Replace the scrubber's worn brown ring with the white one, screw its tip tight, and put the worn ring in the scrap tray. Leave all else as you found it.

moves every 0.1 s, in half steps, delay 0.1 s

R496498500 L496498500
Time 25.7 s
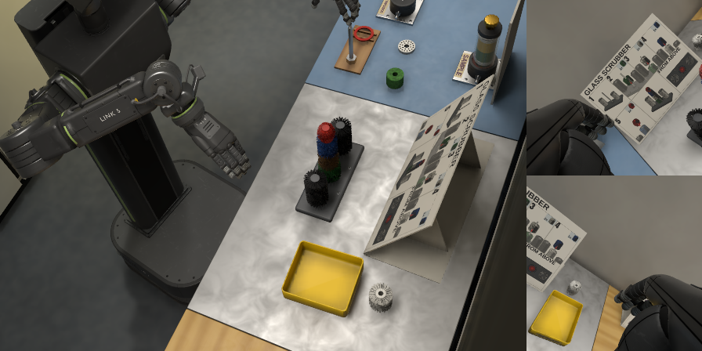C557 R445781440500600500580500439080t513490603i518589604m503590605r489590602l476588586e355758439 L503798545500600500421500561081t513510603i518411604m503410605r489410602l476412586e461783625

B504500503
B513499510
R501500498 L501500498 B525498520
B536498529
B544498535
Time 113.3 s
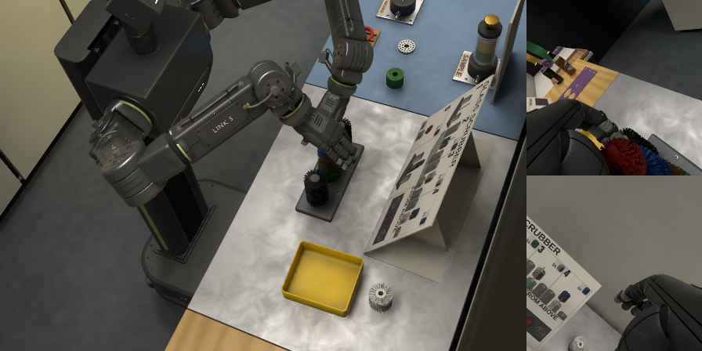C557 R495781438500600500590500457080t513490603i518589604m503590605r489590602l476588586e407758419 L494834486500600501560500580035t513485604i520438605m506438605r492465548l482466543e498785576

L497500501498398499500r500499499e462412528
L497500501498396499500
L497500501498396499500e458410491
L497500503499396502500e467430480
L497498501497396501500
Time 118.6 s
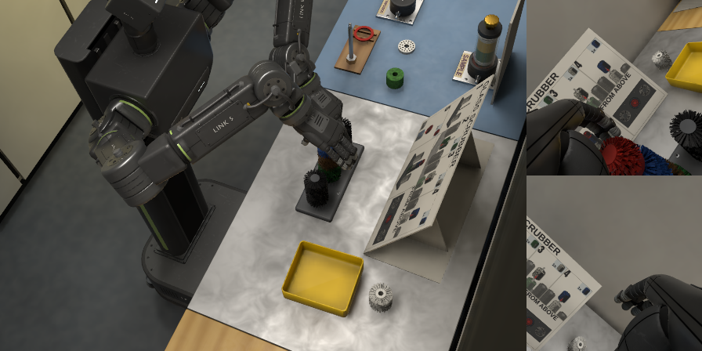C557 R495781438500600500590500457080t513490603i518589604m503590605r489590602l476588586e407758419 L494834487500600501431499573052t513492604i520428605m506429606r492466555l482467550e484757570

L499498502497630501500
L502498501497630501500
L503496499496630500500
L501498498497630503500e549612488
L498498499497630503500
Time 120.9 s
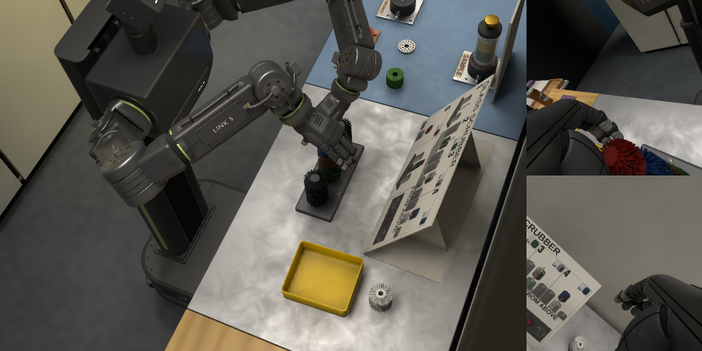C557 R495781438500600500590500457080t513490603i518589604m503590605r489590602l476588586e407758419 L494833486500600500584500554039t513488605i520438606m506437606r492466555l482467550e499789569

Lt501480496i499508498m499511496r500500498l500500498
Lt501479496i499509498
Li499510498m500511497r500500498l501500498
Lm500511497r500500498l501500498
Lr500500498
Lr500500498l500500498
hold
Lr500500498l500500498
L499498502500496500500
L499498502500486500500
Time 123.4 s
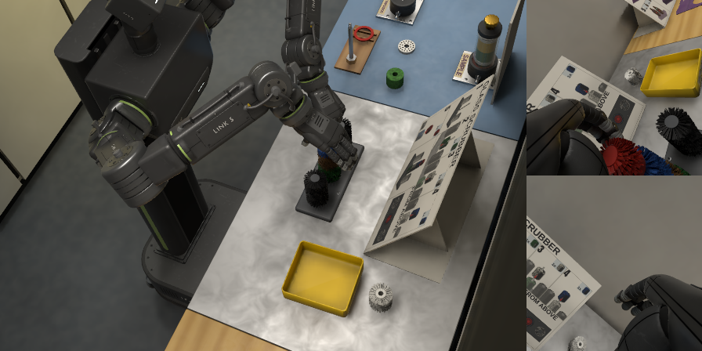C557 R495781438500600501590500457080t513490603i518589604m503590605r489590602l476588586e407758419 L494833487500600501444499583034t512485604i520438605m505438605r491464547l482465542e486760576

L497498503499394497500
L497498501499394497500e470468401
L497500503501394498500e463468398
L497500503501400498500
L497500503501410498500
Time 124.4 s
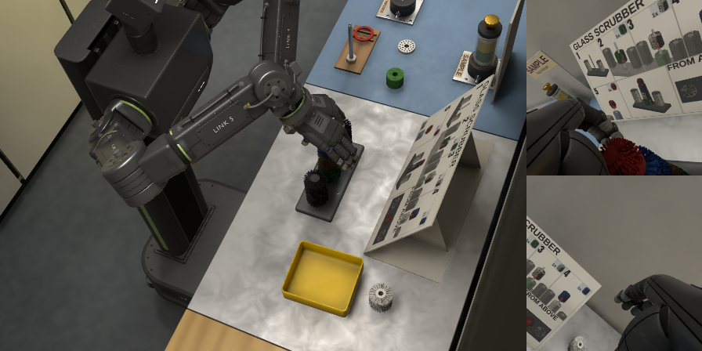C557 R495781438500600500590500457080t513490603i518589604m503590605r489590602l476588586e407758419 L494833487500600500403500475034t512485604i520438605m505438605r491464547l482465542e475751546

hold
hold
hold
hold
hold
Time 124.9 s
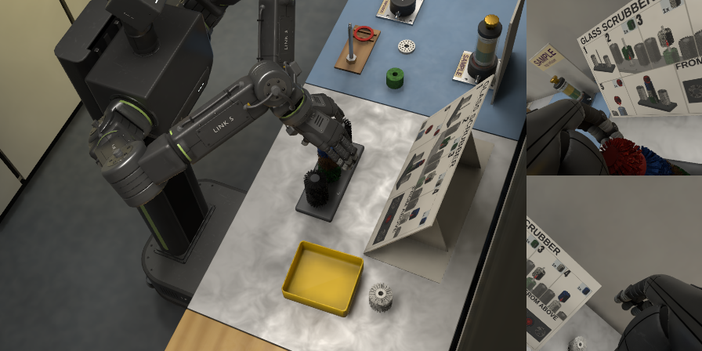C557 R495781438500600500590500457080t513490603i518589604m503590605r489590602l476588586e407758419 L494833487501600500405501470034t513485604i520438605m505438605r491464547l482465542e472749544

hold
hold
L497498501500500500500
L497496501
L497494501
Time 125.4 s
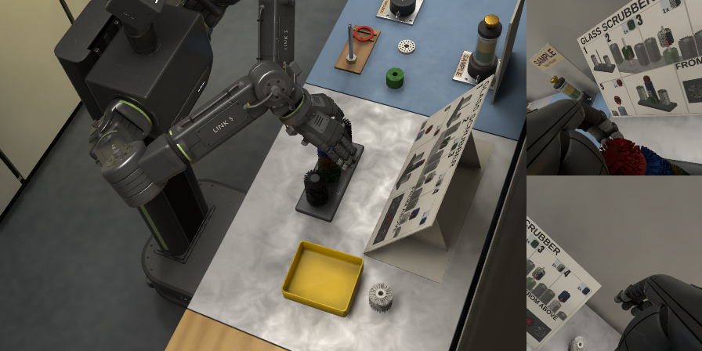C557 R495781438500600500590500457080t513490603i518589604m503590605r489590602l476588586e407758419 L494833487501600500405501470034t513485604i520438605m505438605r491464547l482465542e472749544

L497490501
L497486503
L497484503
L498484504
L499486502
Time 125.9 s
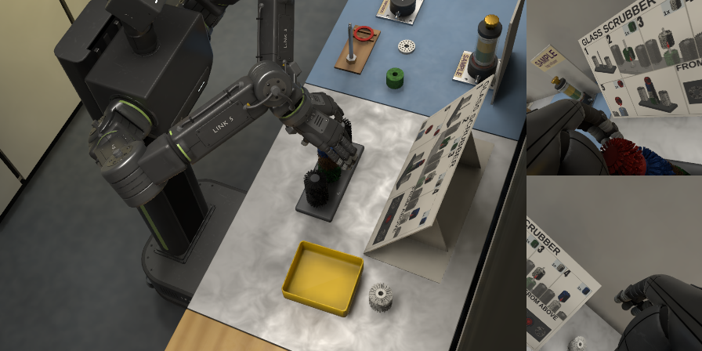C557 R495781438500600500590500457080t513490603i518589604m503590605r489590602l476588586e407758419 L494831487501600500405501470034t512485604i520438605m505439605r491464547l482465542e472748545

L499486502
L499486502
L499484502
L499484502
L499486502
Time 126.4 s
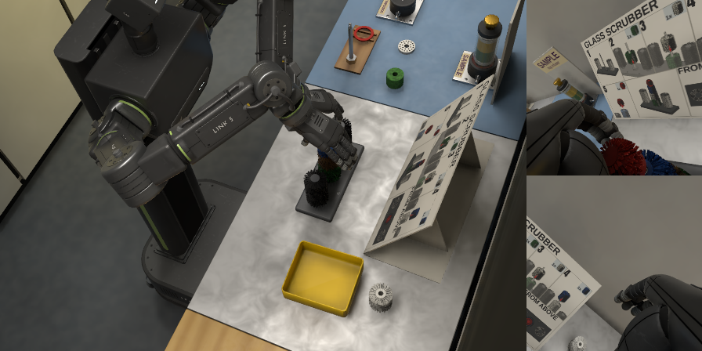C557 R495781438500600501590500457080t513490603i518589604m503590605r489590602l476588586e407758419 L494828487501600500405501470034t512485604i520438605m505439605r491464547l482465542e471748546

L499490502
L499492502
hold
hold
L498498504
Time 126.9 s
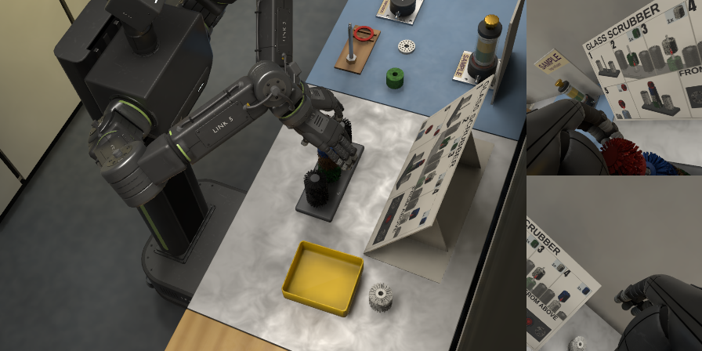C557 R495781438500600500590500457080t513490603i518589604m503590605r489590602l476588586e407758419 L494826487501600500405501470034t512485604i520438605m505439605r491464547l482465542e471747547

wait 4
Rr500499500
Ri501500500r500485501l500495502
Ri502500500m501500500r501459492l503472506
Rm502500500r502447467l506450491
Rr502461457l506451467
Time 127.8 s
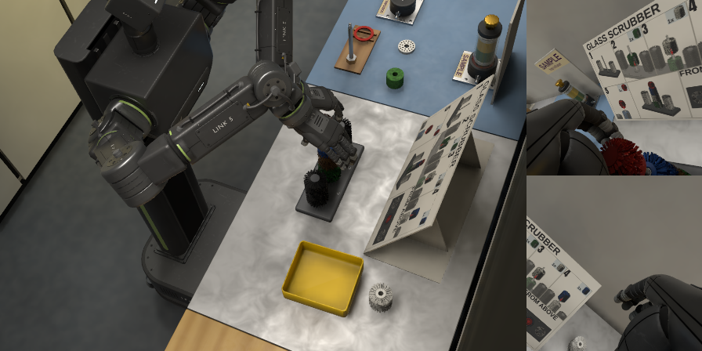C557 R495781438500600500590500457080t513490603i519589604m503590605r490573603l477580589e407758419 L494826487501600500405501470034t512485604i520438605m505439605r491464547l482465542e471747547

Rr501484465l502471461
Rr501497484l501494473
Rr500499494l501501491
Rt500502501i500495501m500498500r500500496l500501496
Rt500505501i500493501m500495500l500501498 L501498507500504500500
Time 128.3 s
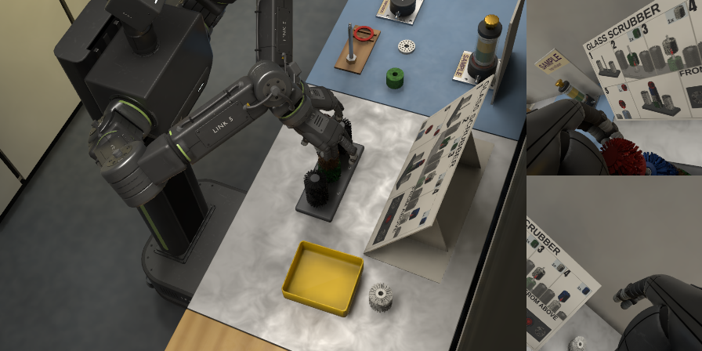C557 R495781438500600500590500457080t513489603i520589604m505590605r492533559l482532552e407758419 L494826487501600500405501470034t512485604i520438605m505439605r491464547l482465542e471747547

L505498515500510500500
Rt500505501m500495500 L509498525500518500500
Rt500505501i500498500m500498500r500500499 L516500535500524500500
Rt500513502i500494501m500495501r500500498l501500498 L522498546500532500500
Rt500502500i500499500m500499500r500500499l501500500 L526498557500538500500e515500582
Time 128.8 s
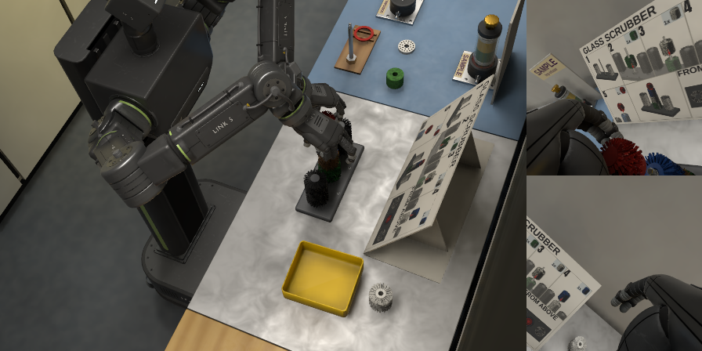C557 R495781438500600501590500457074t513496605i520582605m505584605r491534556l482533550e407758419 L496826490501600500403501478034t512485604i520438605m505439605r491464547l482465542e472747552

Rt500498499i500502500m500499500 L527498564500542500500
Rr500500501l500500501 L527500564500544500500
R498506510503500499500 L526502563500544500500e524528608
R498514521505500498500e497498501 L526506563500546500500e532546615
R497526533509500495500e493492501 L526510563500546500500e534562621
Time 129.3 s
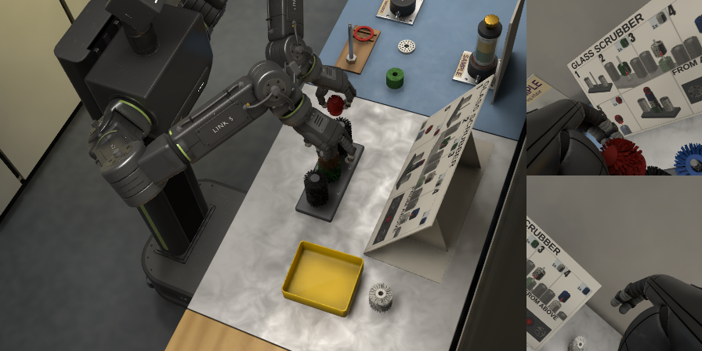C557 R495781439500600501590500457072t513497604i520582606m505582605r492534555l482533550e407758419 L502826501501600500400501506034t512485604i520438605m505439605r491464547l482465542e476748570

R495536548513500495500e488486503 L527512564500546500500e531576622
R493550562517500492500e488488503 L527514564500544500500e526584619
R490560574522500490500e493496501 L526518563501544498500e516592615
R490566580524500489500 L526520561501544498500e508596610
R489570582526500489500e511520489 L524520560501546498500e498598603
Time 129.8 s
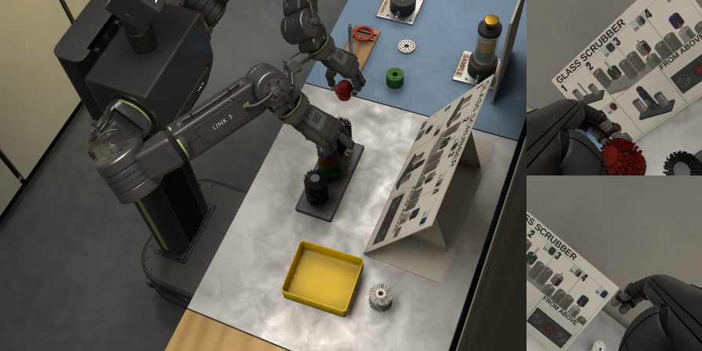C557 R495789448505599509590499457072t513497604i520582606m505582605r492534556l482533550e405756419 L508829513500600500407500537034t512485604i520438605m505439605r491464547l482465542e482762595

R492570581526500489500e519526486 L525522558500546500500e490596596
R492570581526500489500e522528490 L525522558500546500500e483592586
R492570581526498489500e523524492 L525522558500544500500e477586575
R490572580526498489500 L526522561500544500500e472578566
R488574580526498489500 L526522563500544500500e470570557
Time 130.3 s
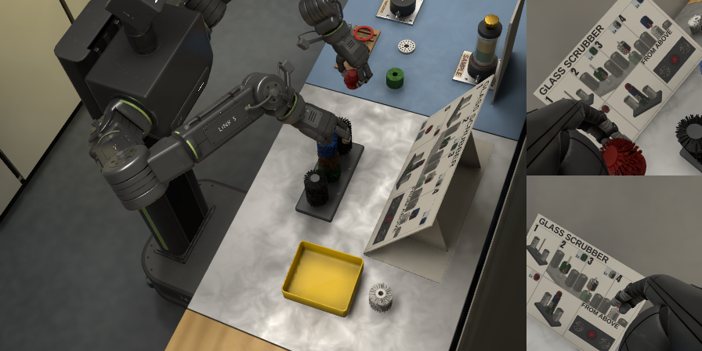C557 R495803465513596526590499457072t513497604i520582606m505582605r492534556l482533550e408760417 L513833525500600500423500564034t512485604i520438605m505439605r491464547l482465542e481781614

R488574580526500489500 L526522563500546500500
R488578575524500489500 L524518556501542498500
R488582569524500489500 L522514546501536498500
R491580553 L516510535501528498500
R492572534e539536501 L510508524501522498500
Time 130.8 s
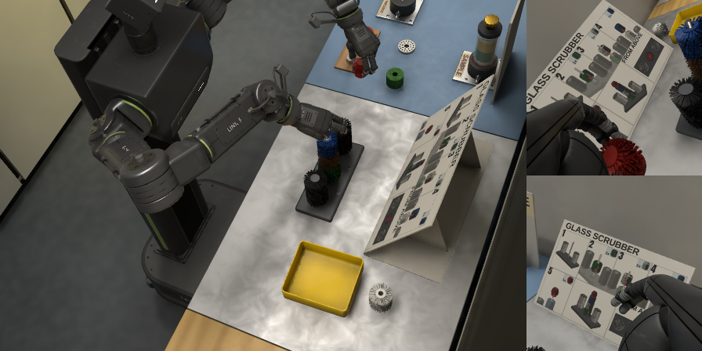C557 R494818482520589541590499457072t513497604i520582606m505582605r492534556l482533550e414765418 L519838536500600499445500584034t512485604i520438605m505439605r491464547l482465542e475793624

R495558517e530528502 L505504515500514500500
R495546507503500499500e520522500
R497530503
hold
hold
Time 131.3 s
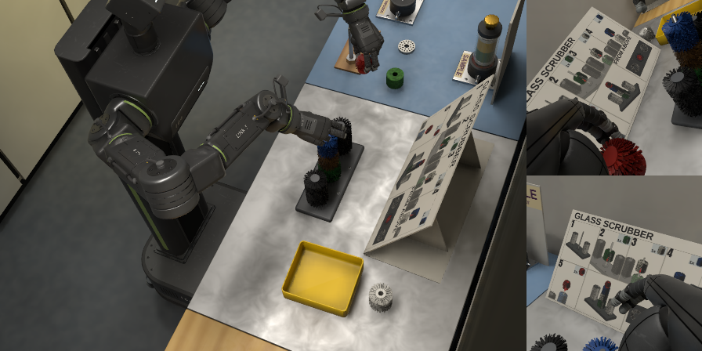C557 R494830486522586545590500457072t513497604i520582606m505582605r492534556l482533550e420771418 L521839540500600499454501589034t512485604i520438605m505439605r491464547l482465542e474795625

hold
hold
L496498498
hold
R497498497
R495498496 L495498496
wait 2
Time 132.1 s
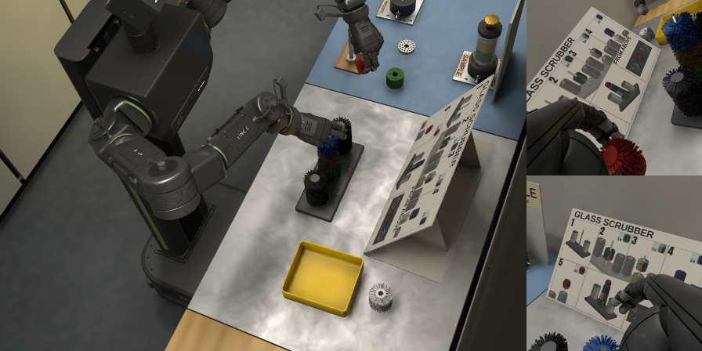C557 R494831486522586546590500457072t513497604i520582606m505582605r492534556l482533550e420771418 L521839540500600500454500589034t512485604i520438605m505439605r491464547l482465542e474794625

hold
hold
R496504500
R496510500
R497518501
R498526499
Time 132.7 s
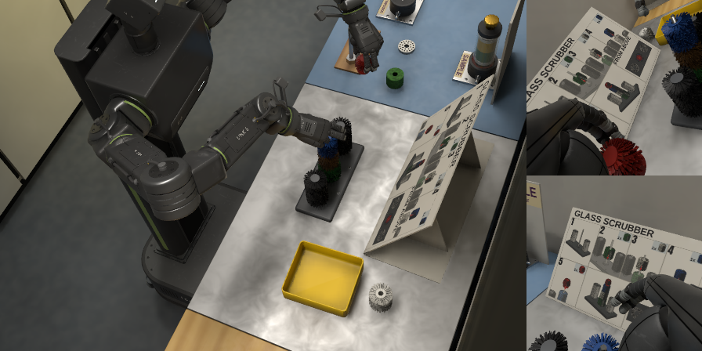C557 R493832486522586545590500457072t513497604i520582606m505582605r492534556l482533550e420772417 L521839539500600499454500589034t512485604i520438605m505439605r491464547l482465542e474794625

R498534499
R498540499
R498544499
R496544498e515528500
R496540498e513524499
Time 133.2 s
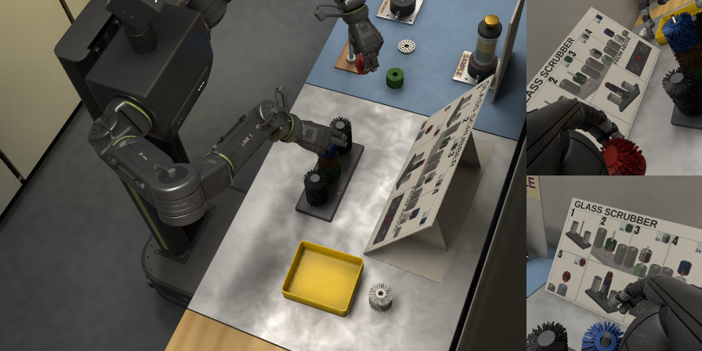C557 R494839486522586545590499457072t513497604i520582606m505582605r492534556l482533550e423776417 L521839539500600500454500589034t512485604i520438605m505439605r491464547l482465542e474794625

R496536500e513522501
R496528498
R497522497
R499512497
hold
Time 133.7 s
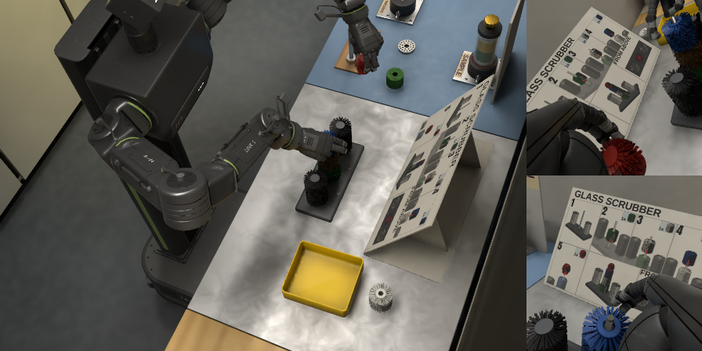C557 R494845486522586545590499457072t513497604i520582606m505582605r492534556l482533550e425781417 L521839539500600499454500589034t512485604i520438605m505439605r491464547l482465542e474794625

hold
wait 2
Rt500506500i500496500m500495500
hold
Rt500506500i500496500
Rt500506500i500496500m500495500 Lt501474492i498514497m500515494
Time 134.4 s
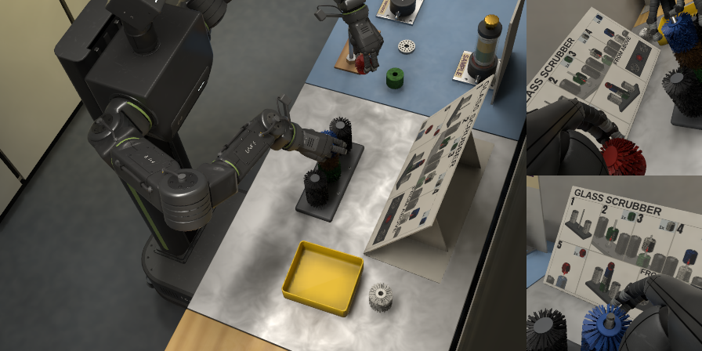C557 R494846486522586545590500457065t513501604i520579606m505578605r492534556l482533550e425781417 L521839539500600499454500589034t512485604i520438605m505439605r491464547l482465542e474794625

Rt500506500i500496500m500495500
Rt500506500i500496500m500495500
Rt500505500i500496500m500495500
Rt500505500i500496500m500495500
Rt500505500i500496500m500495500
